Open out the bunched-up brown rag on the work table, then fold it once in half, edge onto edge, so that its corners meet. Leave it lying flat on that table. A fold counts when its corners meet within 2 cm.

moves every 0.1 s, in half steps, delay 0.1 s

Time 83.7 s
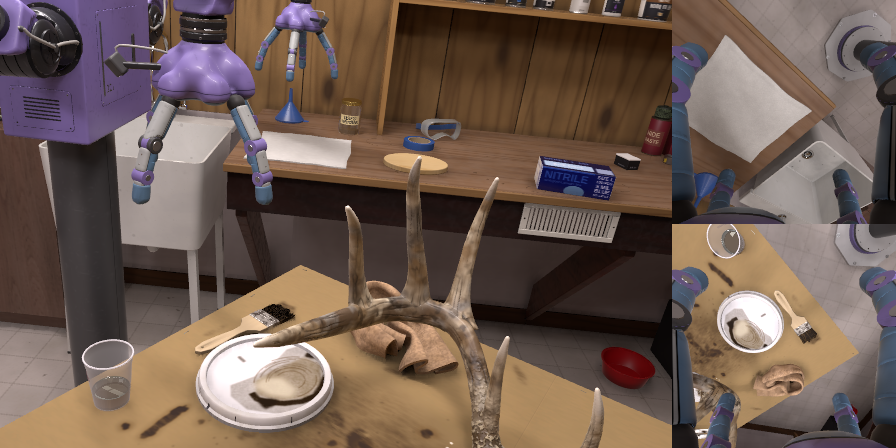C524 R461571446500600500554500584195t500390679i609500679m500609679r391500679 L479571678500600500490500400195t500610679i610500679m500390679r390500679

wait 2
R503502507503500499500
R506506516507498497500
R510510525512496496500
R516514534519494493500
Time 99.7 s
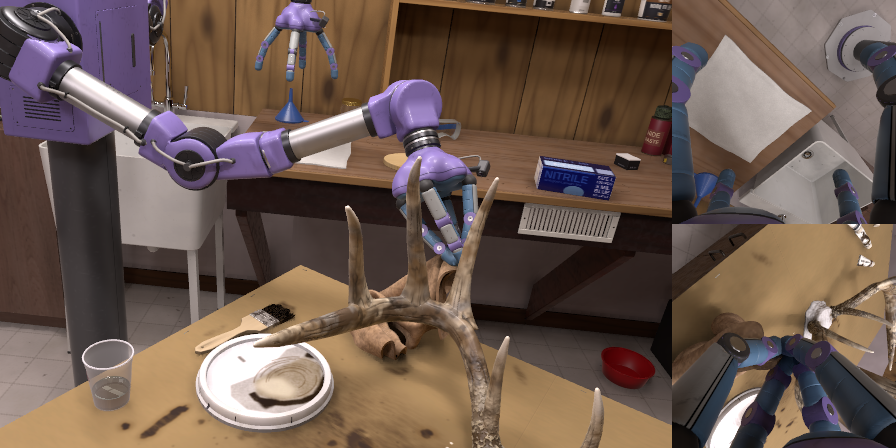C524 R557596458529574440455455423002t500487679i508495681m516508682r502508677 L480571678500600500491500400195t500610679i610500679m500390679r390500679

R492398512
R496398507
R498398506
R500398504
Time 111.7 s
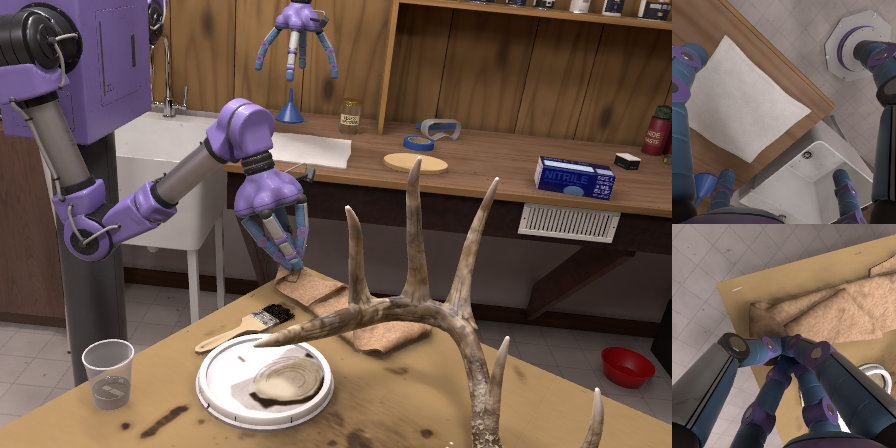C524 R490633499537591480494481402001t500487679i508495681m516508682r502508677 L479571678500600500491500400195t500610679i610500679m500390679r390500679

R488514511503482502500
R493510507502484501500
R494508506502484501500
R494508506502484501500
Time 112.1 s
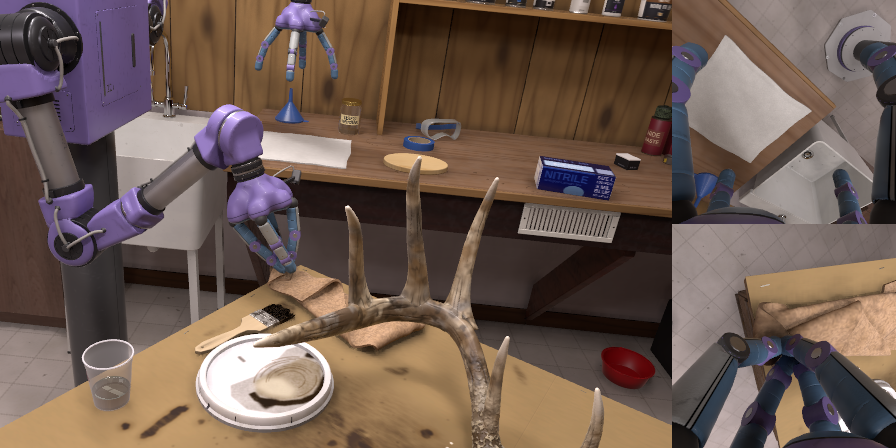C524 R487636501539591486506482402001t500487679i508495681m516508682r502508677 L480571678500600500491500400195t500610679i610500679m500390679r390500679

R494508506500484500500
R494508506500484500500
R492506505502484501500
R494506506502486501500
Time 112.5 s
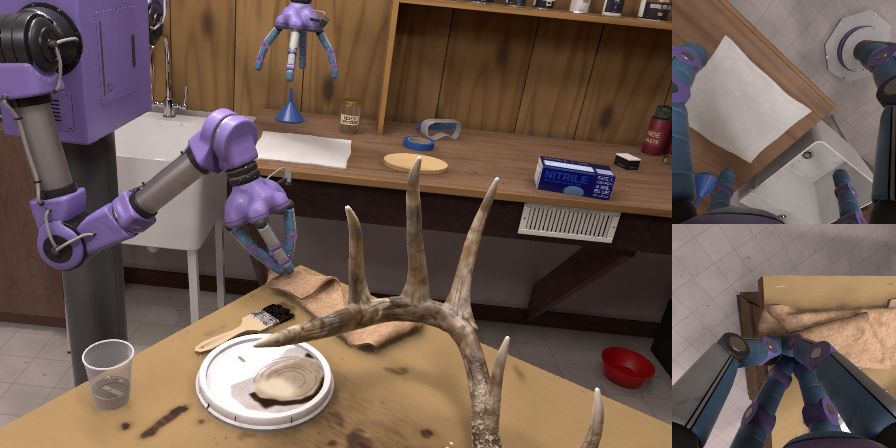C524 R486637503540591491518483403001t500487679i508495681m517508682r502508677 L479571678500600500491500400195t500610679i610500679m500390679r390500679

R494508506500488500500
R498506503500492500500
hold
R500502500
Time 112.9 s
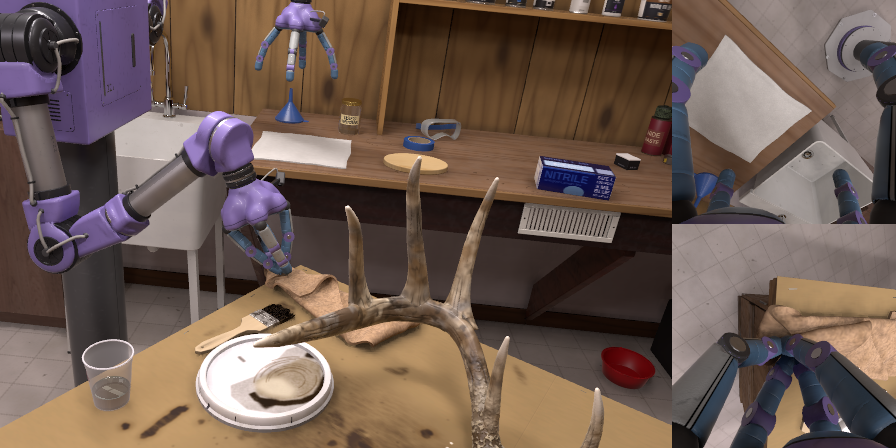C524 R485638504540591494525483405001t500487679i508495681m517508682r503508677 L479571678500600500491500400195t500610679i610500679m500390679r390500679

hold
R501500498
R510484492500502496500
R520462487499502490500
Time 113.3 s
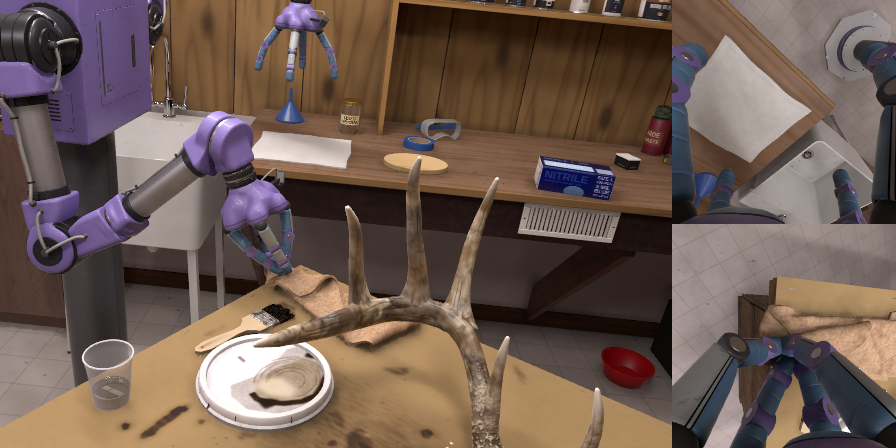C524 R486637503541591494525483405001t500487679i508495681m517508682r503508677 L479571678500600500491500400195t500610679i610500679m500390679r390500679

R530442479497504486500
R536428473496504483500
R538422470496504481500
R540422471496504481500
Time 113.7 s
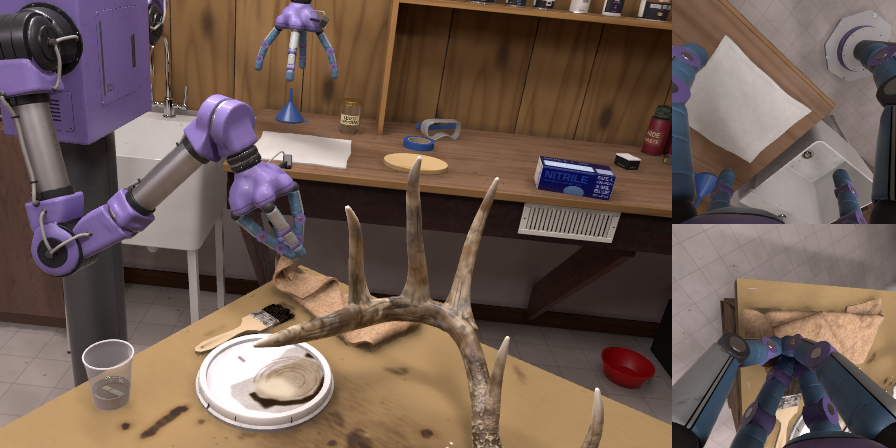C524 R493622498551585491520478405001t500487679i508495681m517508682r503508677 L479571678500600500491500400195t500610679i610500679m500390679r390500679

R543422471498504482500
R547422468498506484500
R551422466497506486500
R554422468496504488500
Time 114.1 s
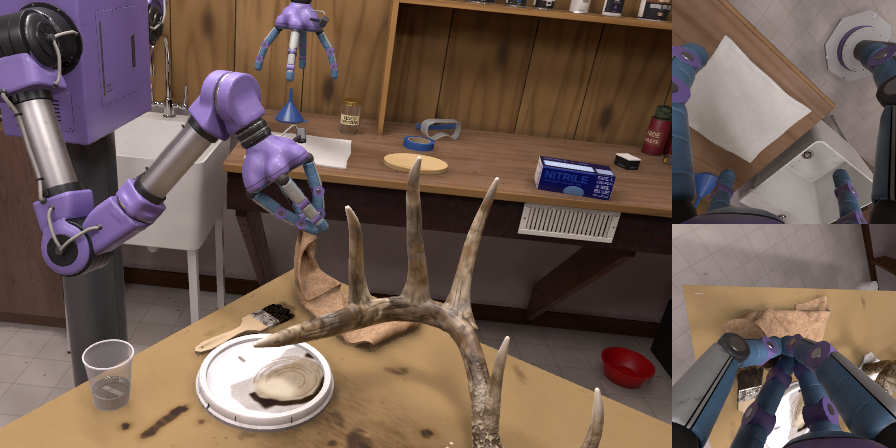C524 R503605491560579487514474404001t500487679i508495681m517508682r503508677 L479571678500600500491500400195t500610679i610500679m500390679r390500679

R555420467498504489500
R553420465498504489500
R553422465498504489500
R552422467497504491500
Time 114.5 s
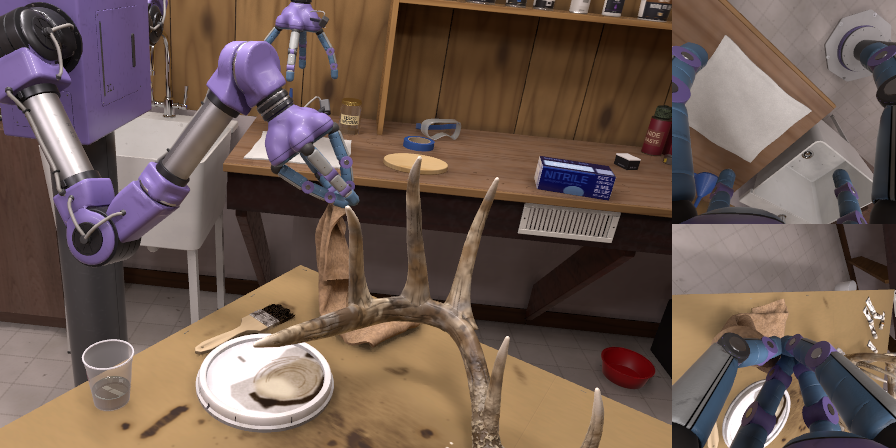C524 R515588483565574484509472404001t500487679i508495681m517508682r503508677 L479571678500600500491500400195t500610679i610500679m500390679r390500679

R554422468495504490500
R554422468496504488500
R555422467498504489500
R553422465497504491500
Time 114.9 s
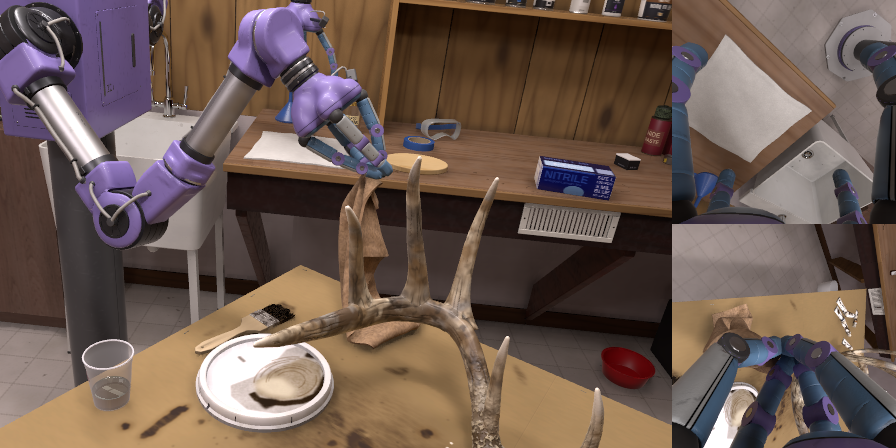C524 R527572476569570481505470405001t500487679i508495681m517508682r503508677 L479571678500600500491500400195t500610679i610500679m500390679r390500679

R553424470497502493500
R552426472499502494500
R553428473
R555430474499502497500
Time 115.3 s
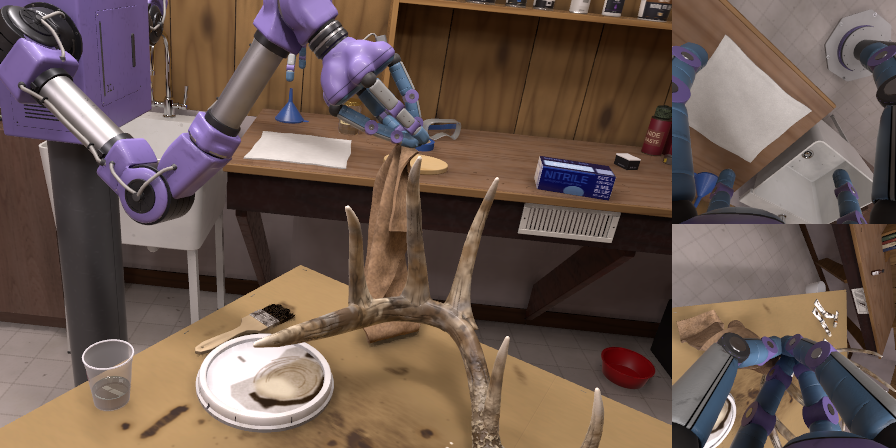C524 R539556470571568480502470405001t500487679i508495681m517508682r503508677 L479571678500600500491500400195t500610679i610500679m500390679r390500679

R553430473
R553430473497502498500
R553432473
R555438474499502497500
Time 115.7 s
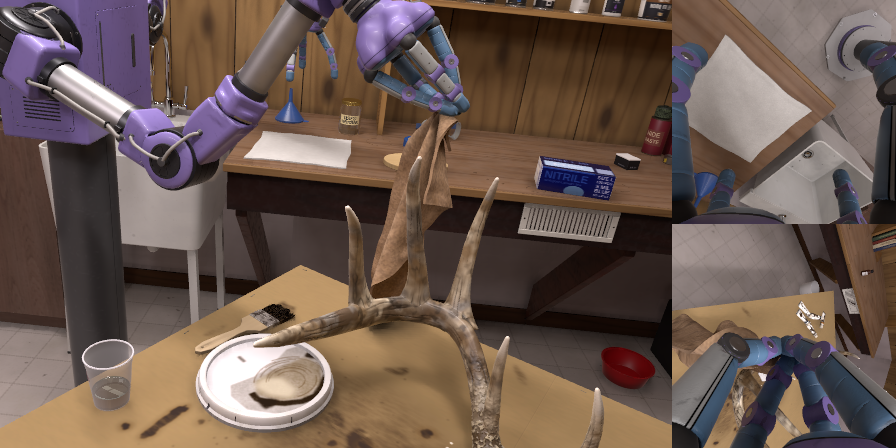C524 R550541463571568479501469405001t500487679i508495681m517508682r503508677 L479571678500600500491500400195t500610679i610500679m500390679r390500679

R553448473499504497500
R553460470
R550470470
R547478471498502499500
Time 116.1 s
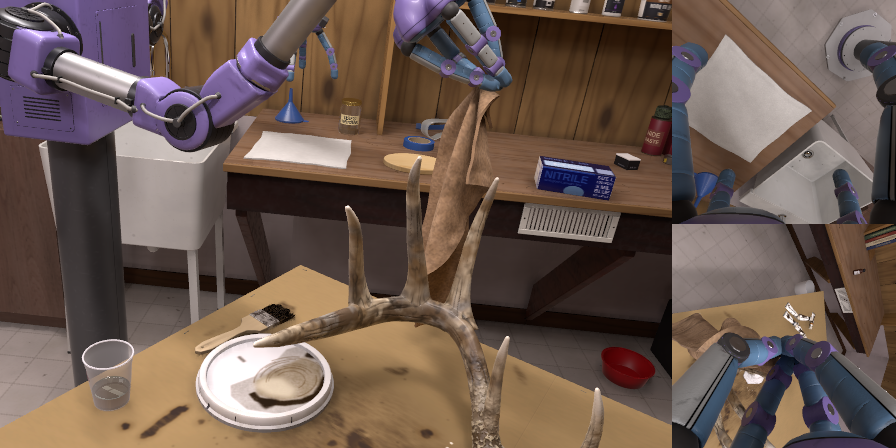C524 R561531457570568478500469405001t500487679i508495681m517508682r503508677 L480571678500600500491500400195t500610679i610500679m500390679r390500679

R546482473
R547486475498502496500
R542488475498502496500
R537490479
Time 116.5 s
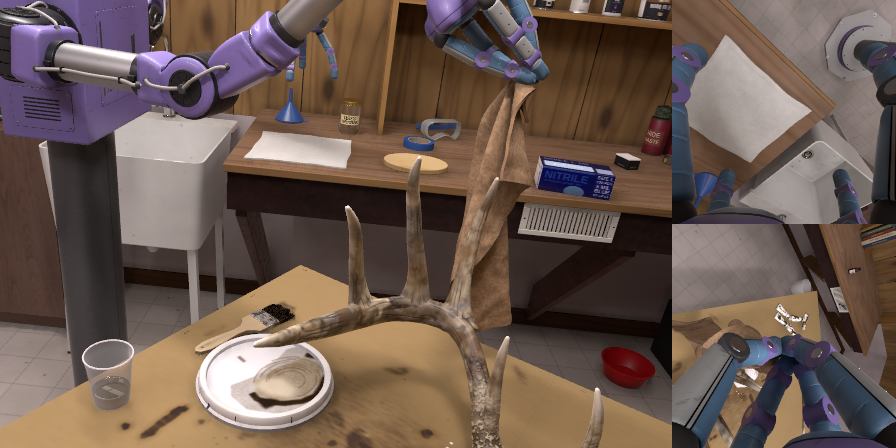C524 R571528451570568477498469405001t500487679i508495681m517508682r503508677 L479571678500600500491500400195t500610679i610500679m500390679r390500679

R522494488
hold
hold
hold
